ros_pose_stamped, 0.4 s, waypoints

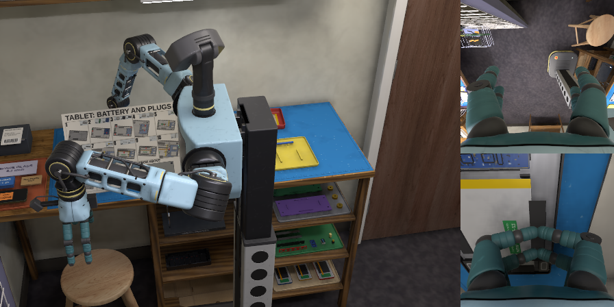R 324 -565 852, 0 0 -100, -1 100 0, 0, tips 19 -6 109, 19 7 109, -19 6 109, -19 -6 109. L 388 409 1290, 0 0 -100, 0 -100 0, 112, tips 19 66 131, 19 -66 131, -19 -66 131, -19 66 131. Base. Camera 207 1409 2227, -13 -80 -59, -99 16 1
right_pose: {position: {x: 0.3239, y: -0.5645, z: 0.8524}, orientation: {x: -0.005, y: 1.000, z: 0.002, w: 0.001}}
right_gripper: {position: 0.0000}
right_thumb: {thumb_x: 0.0186, thumb_y: -0.0056, thumb_z: 0.1088}
right_index: {index_x: 0.0186, index_y: 0.0066, index_z: 0.1090}
right_middle: {middle_x: -0.0186, middle_y: 0.0060, middle_z: 0.1089}
right_ring: {ring_x: -0.0186, ring_y: -0.0062, ring_z: 0.1086}
left_pose: {position: {x: 0.3876, y: 0.4086, z: 1.2896}, orientation: {x: 1.000, y: 0.000, z: -0.001, w: 0.000}}
left_gripper: {position: 0.1117}
left_thumb: {thumb_x: 0.0186, thumb_y: 0.0661, thumb_z: 0.1311}
left_index: {index_x: 0.0186, index_y: -0.0661, index_z: 0.1310}
left_middle: {middle_x: -0.0186, middle_y: -0.0661, middle_z: 0.1310}
left_ring: {ring_x: -0.0186, ring_y: 0.0661, ring_z: 0.1310}
base: {forward: 0.0000, left: 0.0000, turn_left: 0.000}

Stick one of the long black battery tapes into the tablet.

right_pose: {position: {x: 0.3236, y: -0.5639, z: 0.8537}, orientation: {x: -0.006, y: 1.000, z: 0.004, w: 0.008}}
right_thumb: {thumb_x: 0.0186, thumb_y: -0.0042, thumb_z: 0.1078}
right_index: {index_x: 0.0186, index_y: 0.0040, index_z: 0.1072}
right_middle: {middle_x: -0.0186, middle_y: 0.0035, middle_z: 0.1071}
right_ring: {ring_x: -0.0186, ring_y: -0.0037, ring_z: 0.1067}
left_pose: {position: {x: 0.3874, y: 0.4087, z: 1.2895}, orientation: {x: 1.000, y: 0.000, z: 0.000, w: 0.001}}
